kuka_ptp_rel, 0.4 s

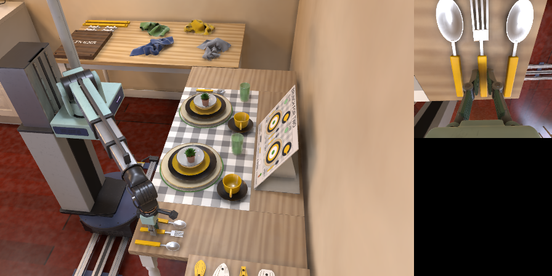R joints 49 85 116 116 0 -85 -49, 498 -524 18, 0 0 -100, -2 -100 0, 15. Torso joints 599. Camera 855 -1214 1181, -13 72 -68, 99 14 -4

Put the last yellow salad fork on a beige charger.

PTP_REL {A1 0.00, A2 2.83, A3 -1.1, A4 -1.0, A5 0.00, A6 -2.84, A7 0.00}
GRIP(0.1)
